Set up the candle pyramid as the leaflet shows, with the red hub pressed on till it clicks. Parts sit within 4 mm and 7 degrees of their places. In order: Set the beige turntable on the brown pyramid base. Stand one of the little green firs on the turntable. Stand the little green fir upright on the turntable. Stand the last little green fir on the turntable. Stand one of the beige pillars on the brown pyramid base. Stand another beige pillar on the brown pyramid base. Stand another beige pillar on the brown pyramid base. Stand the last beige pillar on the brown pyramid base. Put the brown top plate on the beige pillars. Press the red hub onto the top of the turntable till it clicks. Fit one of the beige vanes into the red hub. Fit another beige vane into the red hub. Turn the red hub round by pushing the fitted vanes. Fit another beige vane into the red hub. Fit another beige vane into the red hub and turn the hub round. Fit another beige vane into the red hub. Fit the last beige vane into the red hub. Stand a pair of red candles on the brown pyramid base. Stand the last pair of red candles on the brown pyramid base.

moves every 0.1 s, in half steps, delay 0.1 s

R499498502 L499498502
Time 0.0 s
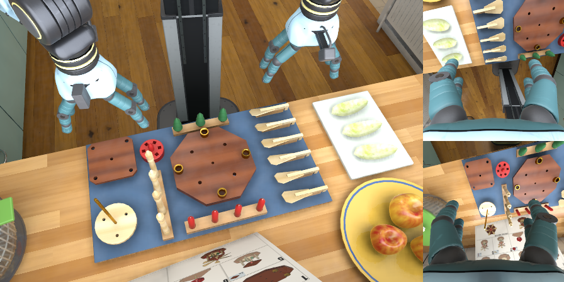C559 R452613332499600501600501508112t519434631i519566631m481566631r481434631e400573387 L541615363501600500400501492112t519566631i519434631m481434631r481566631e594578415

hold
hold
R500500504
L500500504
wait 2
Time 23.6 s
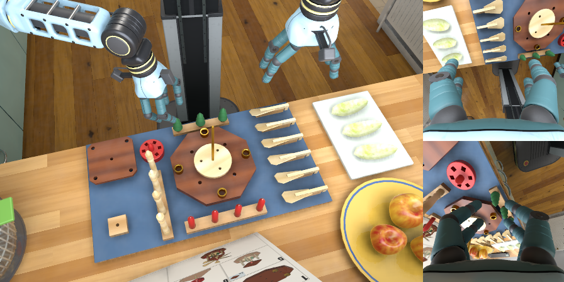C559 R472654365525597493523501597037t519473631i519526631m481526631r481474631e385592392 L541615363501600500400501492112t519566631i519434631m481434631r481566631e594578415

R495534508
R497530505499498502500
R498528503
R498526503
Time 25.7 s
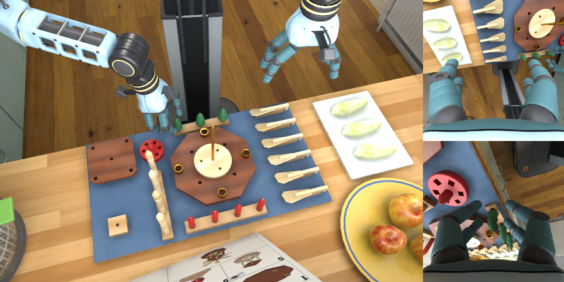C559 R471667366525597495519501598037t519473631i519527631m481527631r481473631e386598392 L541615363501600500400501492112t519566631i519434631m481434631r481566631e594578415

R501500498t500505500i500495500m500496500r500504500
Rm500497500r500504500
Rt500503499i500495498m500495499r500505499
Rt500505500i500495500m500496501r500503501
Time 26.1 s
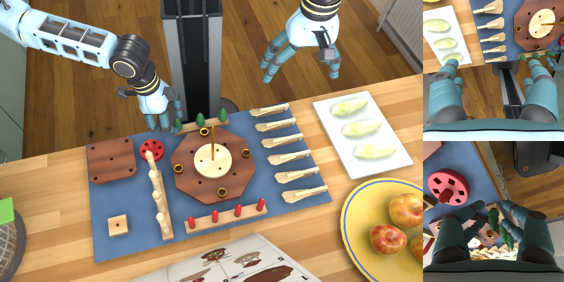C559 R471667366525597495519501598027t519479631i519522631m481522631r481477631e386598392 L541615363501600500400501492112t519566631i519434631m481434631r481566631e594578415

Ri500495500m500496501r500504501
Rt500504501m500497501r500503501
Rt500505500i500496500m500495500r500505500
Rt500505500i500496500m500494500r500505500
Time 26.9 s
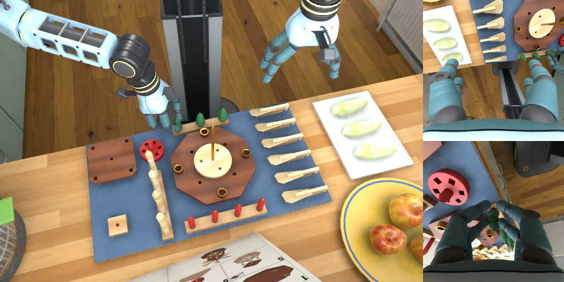C559 R471667366525597495519501598007t518490631i519512631m481515632r481484632e386598392 L541615363501600500400501492112t519566631i519434631m481434631r481566631e594578415

Rt500505500i500496500
Ri500496501
Ri500495500
Rt500502499i500498499m500498499r500501499
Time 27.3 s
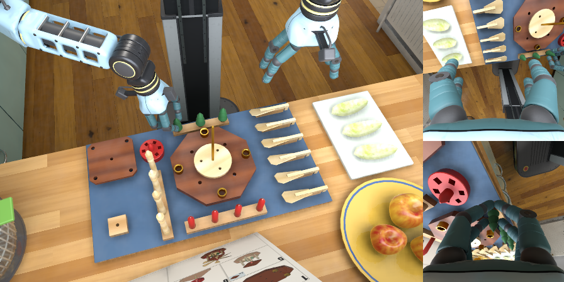C559 R471667366525597495519501598000t518495632i519509631m481516631r481484631e386598392 L541615363501600500400501492112t519566631i519434631m481434631r481566631e594578415

Rt500505498i500494497m500493498r500507498
Rt500508496i500490494m500488496r500511496
Rt500509495i500487493m500487495r500513495
Rt500509496r500512496
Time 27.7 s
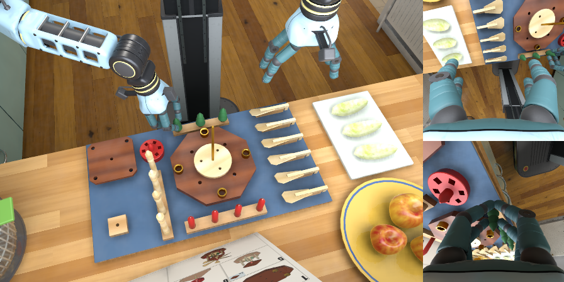C559 R471667366525597495519501598000t518496631i519508631m481514630r481486630e386598392 L541615363501600500400501492112t519566631i519434631m481434631r481566631e594578415

Rm500489496
Rm500490496
hold
hold
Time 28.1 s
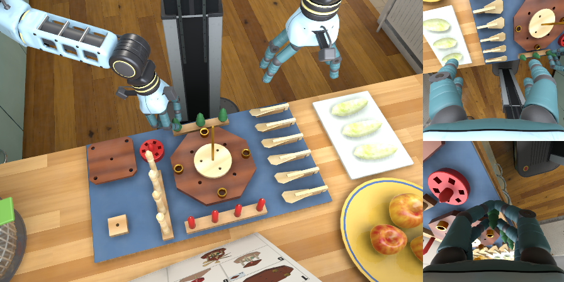C559 R471667366525597495519501598000t518496631i519508631m481511630r481488630e386598392 L541615363501600500400501492112t519566631i519434631m481434631r481566631e594578415

Rt500506497i500490495m500492497r500508497
Rt500496499i500499498m500499499r500501499
Rt500486500i500510500m500507501r500494501
Rt500483500i500514500m500510501r500491501
Ri500513501m500511501r500490501
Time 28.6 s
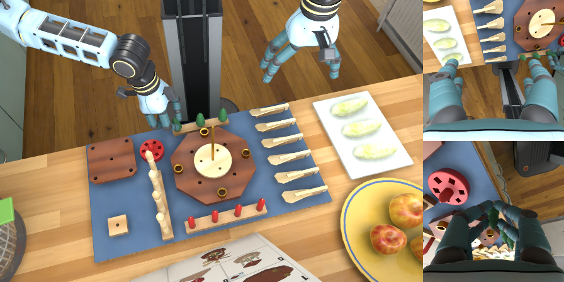C559 R471667366525597495519501598006t518489631i519511630m481514630r481485630e386598392 L541615363501600500400501492112t519566631i519434631m481434631r481566631e594578415

Rm500507501r500493501
Rm500503500r500497500
hold
R498498503m500499500r500501500
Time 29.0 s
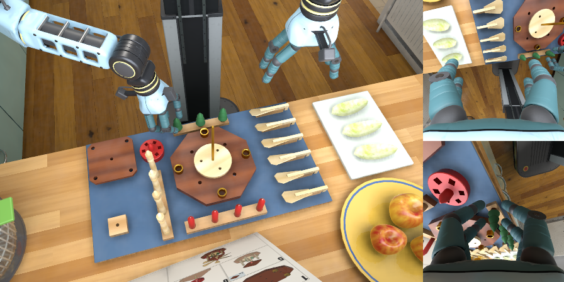C559 R471668366525597495519501598026t519479631i519521631m481522631r481478631e386598392 L541615363501600500400501492112t519566631i519434631m481434631r481566631e594578415

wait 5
R498498503
R495498504
hold
R498500503
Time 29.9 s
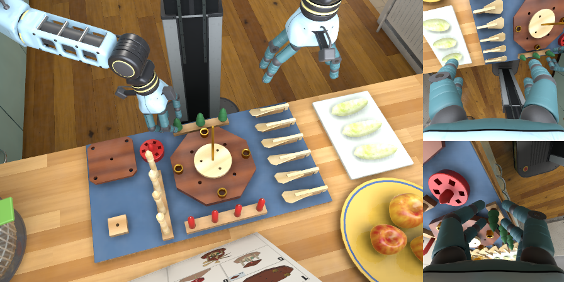C559 R471667366525597495519501598026t519479631i519521631m481521631r481479631e386598392 L541615363501600500400501492112t519566631i519434631m481434631r481566631e594578415

hold
Rt500504500i500496500m500496500r500505500
hold
Rt500504500i500496500m500495500r500505500
Rt500504500i500496500m500496500r500505500
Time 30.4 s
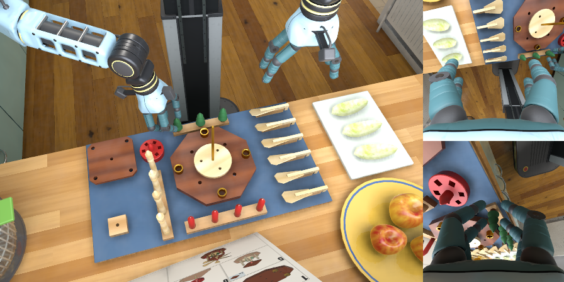C559 R471667366525597495519501598022t519481631i519519631m481519631r481481631e385598392 L541615363501600500400501492112t519566631i519434631m481434631r481566631e594578415

Rt500504500i500496500m500496500r500505500
Rt500504500i500496500m500496500r500505500
Rt500504500i500496500m500501500r500499500
Rt500504501i500496501m500501500r500499500
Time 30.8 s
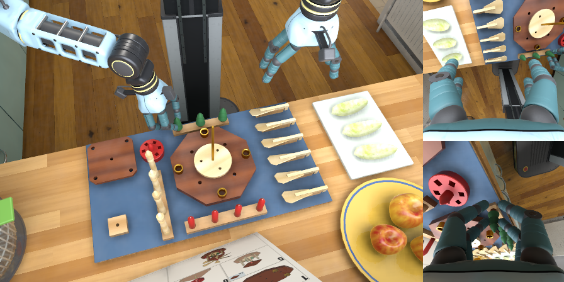C559 R471667366525597495519501598013t518486631i519515631m481516631r481485631e386598392 L541615363501600500400501492112t519566631i519434631m481434631r481566631e594578415

Rt500504500i500496500
Rt500505500i500495500
Rt500506500i500495500
Rt500505500i500495500
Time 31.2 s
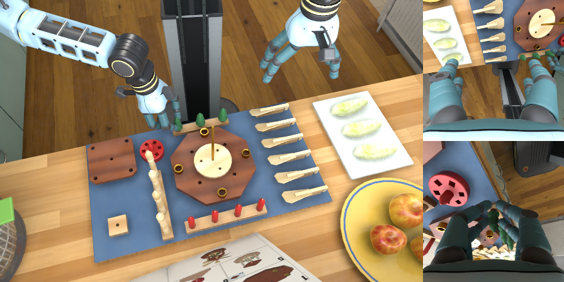C559 R471667366525597495519501598004t518491631i519511631m481517631r481484632e385598392 L541615363501600500400501492112t519566631i519434631m481434631r481566631e594578415

Ri500495500
Rt500502498i500496498m500495498r500506498
Rt500504497i500493496m500491497r500510496
Ri500493496m500491497
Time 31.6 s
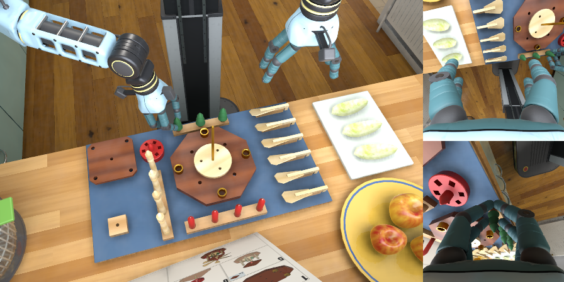C559 R471667366525597495519501598000t518494631i519507632m481517631r481484631e385598392 L541615363501600500400501492112t519566631i519434631m481434631r481566631e594578415

Rt500505498i500492496m500491497r500509497
Ri500493497
hold
Rt500505498
hold
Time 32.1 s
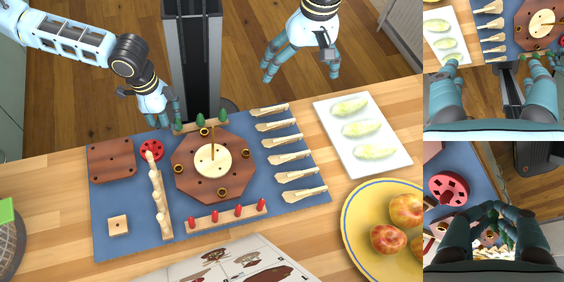C559 R471667366525597495519501598000t518495630i519507631m481515630r481487631e385598392 L541615363501600500400501492112t519566631i519434631m481434631r481566631e594578415

hold
R499498502
R499496502
R499490502
R500486500m500493498
R500480500
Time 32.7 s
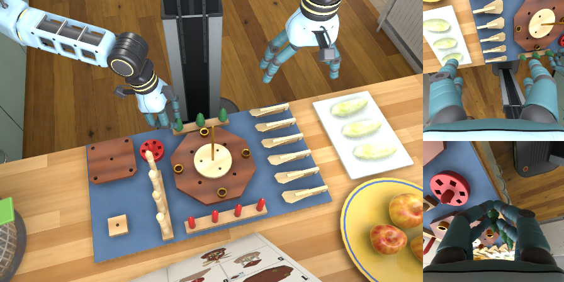C559 R470666366525597495519501598000t518495630i519507631m481511629r481490630e385598393 L541615363501600500400501492112t519566631i519434631m481434631r481566631e594578415

R500474500
R500466500
R501460498
R506458494
